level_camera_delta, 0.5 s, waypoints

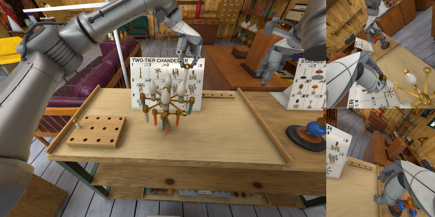R 360 220 408, -1 100 0, 46 0 89, 46, tips 13 19 134, 25 82 135, 7 82 135, -11 44 71. L 96 203 482, -1 100 0, -100 -1 5, 8, tips 16 -34 134, 17 -68 135, 7 -49 67, -11 -46 60. Base. Camera 1332, 0 67 74, 100 0 0

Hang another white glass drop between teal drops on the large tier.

R499500500t500499500i500500500r500500499 L503544498500500498492t501486496i502513496m500500500r500500500 B500500500
